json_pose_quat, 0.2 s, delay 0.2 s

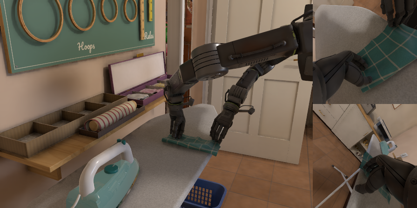R 364 68 894, 21 10 -97, 1 99 11, 49, tips 12 8 104, 17 70 105, 3 70 105, -11 70 102, -23 73 92. L 526 154 904, -1 50 -87, -2 87 50, 25, tips 12 -20 104, 18 -59 105, 3 -58 105, -11 -59 102, -23 -60 92. Base. Camera 89 1080 1366, 47 -83 -30, -87 -50 0
{"right": {"position": [0.364, 0.068, 0.894], "rotation": [0.104, 0.013, 0.993, 0.053], "gripper": 0.049, "thumb": [0.012, 0.008, 0.104], "index": [0.017, 0.070, 0.105], "middle": [0.003, 0.070, 0.105], "ring": [-0.011, 0.070, 0.102], "little": [-0.023, 0.073, 0.092]}, "left": {"position": [0.526, 0.154, 0.904], "rotation": [0.003, 0.013, -0.966, -0.258], "gripper": 0.025, "thumb": [0.012, -0.020, 0.104], "index": [0.018, -0.059, 0.105], "middle": [0.003, -0.058, 0.105], "ring": [-0.011, -0.059, 0.102], "little": [-0.023, -0.060, 0.092]}, "base": [0.000, 0.000, 0.000]}

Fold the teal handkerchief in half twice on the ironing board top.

{"right": {"gripper": 0.050, "ring": [-0.011, 0.071, 0.102]}, "left": {"position": [0.526, 0.154, 0.901], "index": [0.018, -0.058, 0.105], "middle": [0.003, -0.057, 0.105], "ring": [-0.011, -0.058, 0.102]}}
